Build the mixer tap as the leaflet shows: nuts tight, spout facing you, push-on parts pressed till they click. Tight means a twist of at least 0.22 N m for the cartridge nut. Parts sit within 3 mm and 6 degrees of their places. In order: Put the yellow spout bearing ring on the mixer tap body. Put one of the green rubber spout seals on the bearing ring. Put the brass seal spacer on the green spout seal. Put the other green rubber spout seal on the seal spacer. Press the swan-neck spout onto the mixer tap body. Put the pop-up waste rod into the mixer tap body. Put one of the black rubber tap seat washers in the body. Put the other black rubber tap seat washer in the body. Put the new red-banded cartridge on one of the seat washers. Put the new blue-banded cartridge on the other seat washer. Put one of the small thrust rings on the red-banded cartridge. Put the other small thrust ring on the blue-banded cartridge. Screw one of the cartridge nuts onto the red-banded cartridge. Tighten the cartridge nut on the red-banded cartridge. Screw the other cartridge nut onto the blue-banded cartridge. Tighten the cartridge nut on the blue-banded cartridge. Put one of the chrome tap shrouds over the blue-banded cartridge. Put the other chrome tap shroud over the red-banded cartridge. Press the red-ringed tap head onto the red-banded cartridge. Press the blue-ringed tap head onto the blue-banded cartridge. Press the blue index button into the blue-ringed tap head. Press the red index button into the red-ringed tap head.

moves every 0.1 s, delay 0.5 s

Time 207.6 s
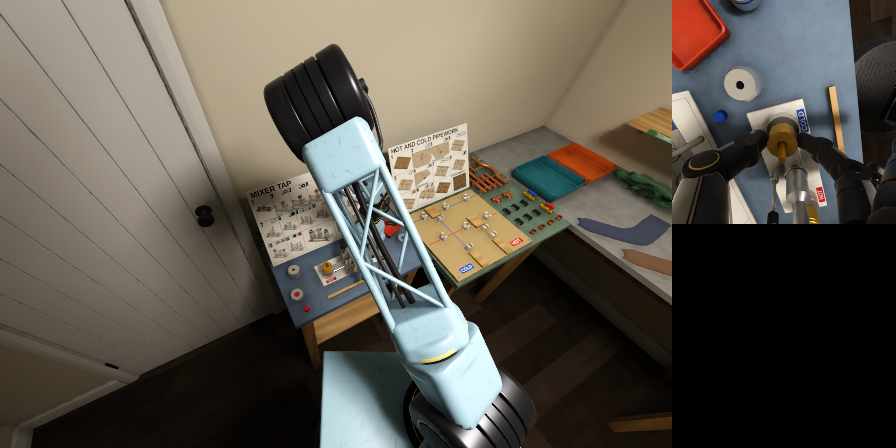C551 R527712390500600500516500401032t500470677i530625656m500525680r470615665e495546334

R500500500500466500500t500495500m500506500r500502498
R501500500501457500500t500494499m500509499r500506495
R501500500502454501500r500508493
R502499500503457503500t500498499m500504499r500507494
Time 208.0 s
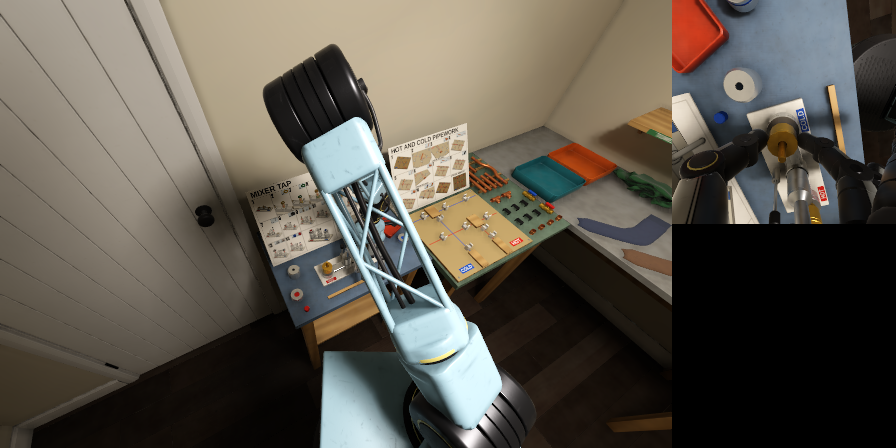C551 R527711390500600500515500401035t500468677i530625656m500526679r470615665e495546334

R502499500503460505500t500501499m500501499r500505496
R502500499503462506500
R502500500502463507500r500501499
R502499501502464508500
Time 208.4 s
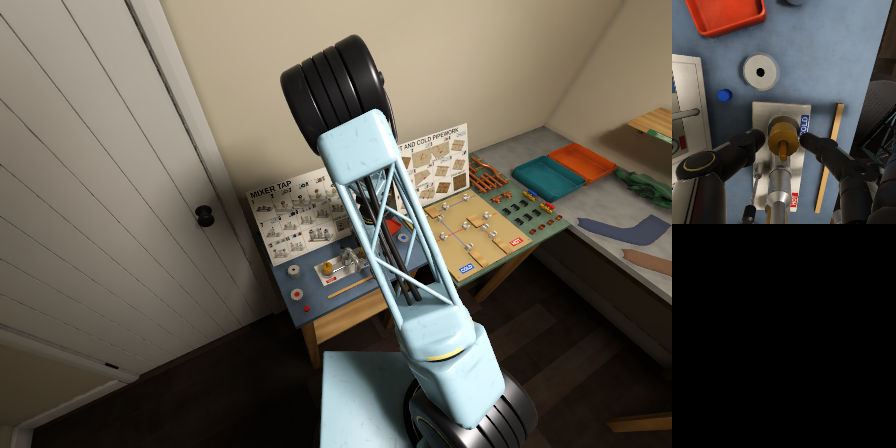C551 R527712390500600501562501422047t500463677i530625656m500533679r470618663e505542336

R501499502501460508500
R501500501499453506500
R500501502499447504500
R499500502500444501500
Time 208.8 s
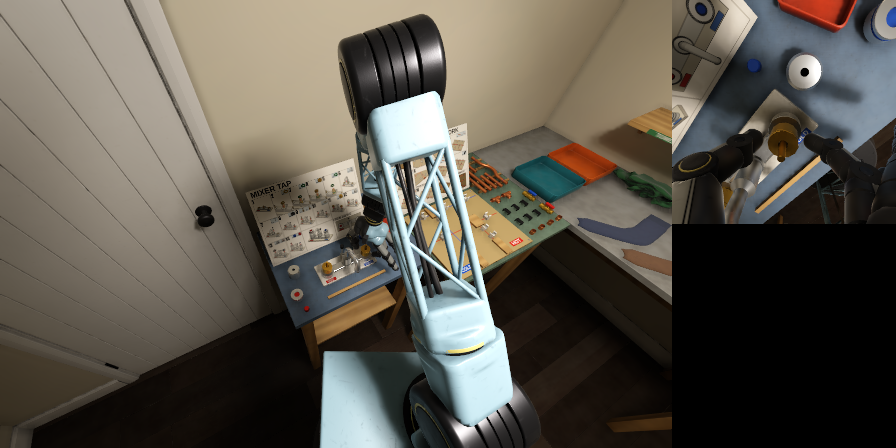C551 R528712390492600503595508469049t500463676i530625656m500535678r470624657e524538340

R500500501502444498500
R499500500505444496500
R498500499507444495500
R499500498509444496500
